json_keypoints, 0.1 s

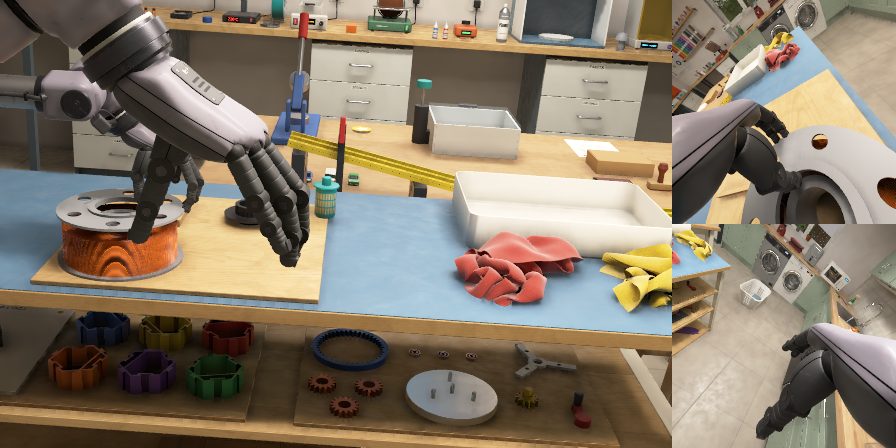R 487 -386 321, 0 0 -100, 100 0 0, 96, tips 15 -12 123, 26 105 124, 5 106 125, -16 106 122, -40 102 103. L 295 292 101, 0 0 -100, -97 -25 0, 52, tips 15 -14 124, 24 -81 125, 5 -82 125, -12 -42 56, -28 -39 51. Base. Camera 583 -985 557, -1 94 -35, 100 3 6
{"right": {"points": [486.8, -386.1, 440.6, 428.8, -386.1, 320.6, 544.8, -386.2, 320.6], "thumb": [15.0, -12.0, 123.1], "index": [25.9, 105.4, 124.4], "middle": [5.0, 106.2, 125.3], "ring": [-16.1, 106.2, 121.7], "little": [-39.7, 102.0, 103.2]}, "left": {"points": [295.3, 291.2, 220.6, 260.4, 282.8, 100.6, 330.0, 300.7, 100.6], "thumb": [15.0, -14.3, 124.5], "index": [23.6, -80.7, 125.3], "middle": [5.0, -81.7, 125.2], "ring": [-11.7, -41.9, 56.1], "little": [-27.6, -39.3, 51.2]}, "base": [0.0, 0.0, 0.000]}

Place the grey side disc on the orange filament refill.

{"right": {"points": [487.0, -385.9, 440.8, 429.0, -385.9, 320.8, 545.0, -385.9, 320.8]}, "left": {"points": [292.4, 290.0, 220.7, 267.0, 284.1, 100.2, 322.1, 298.3, 101.3], "thumb": [17.0, -39.2, 119.5], "index": [22.6, -67.4, 123.7], "middle": [5.0, -68.5, 122.4], "ring": [-11.5, -41.2, 56.5], "little": [-27.3, -39.4, 51.1]}}
